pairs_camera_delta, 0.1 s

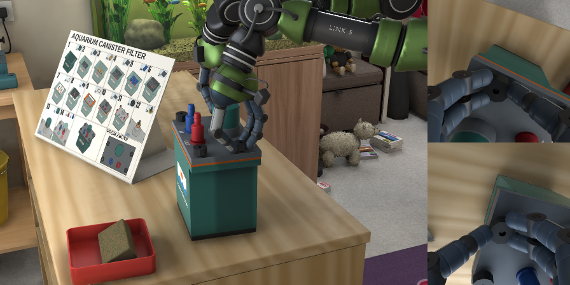R 7 -71 1318, 5 96 28, 58 19 -79, 12, tips 0 -14 143, 12 15 145, -12 16 145. L 47 -1 1158, 11 86 49, -83 35 -44, 13, tips 0 16 144, 12 -14 145, -12 -15 146. Base. Camera 672, -2 -92 -40

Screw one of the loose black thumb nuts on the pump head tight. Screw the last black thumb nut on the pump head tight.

R: position x=+1 y=-3 z=-2 rotation rx=+0.9 ry=+29.0 rz=+13.5 grip=-12 thumb thumb_x=+0 thumb_y=+32 thumb_z=-20 index index_x=+0 index_y=-28 index_z=-14 middle middle_x=+0 middle_y=-29 middle_z=-15 | L: position x=+0 y=-2 z=+1 rotation rx=+1.3 ry=+29.2 rz=+13.0 grip=-13 thumb thumb_x=+0 thumb_y=-29 thumb_z=-16 index index_x=+0 index_y=+22 index_z=-10 middle middle_x=+0 middle_y=+23 middle_z=-11 | base forward=+0 left=+0 turn_left=+0.0
